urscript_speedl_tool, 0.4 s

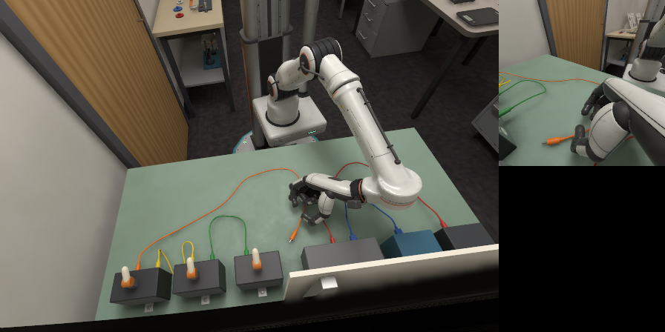R 88 719 304, -51 81 -29, -49 1 87, 12, tips 24 42 155, 25 90 157, 9 62 106, -14 57 94, -30 55 85. Base. Camera 748, -8 82 56, 100 9 0

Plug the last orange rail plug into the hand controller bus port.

speedl(in_tool([0.029, -0.064, 0.025, 0.45, 0.02, -0.63]), a=5)
rq_move(232)
set_thumb([0.000, 0.000, 0.000])
set_index([0.000, 0.000, 0.000])
set_middle([0.000, 0.000, 0.000])
set_ring([0.000, 0.000, 0.000])
set_little([0.000, 0.000, 0.000])
set_base([0.000, 0.000, 0.000])
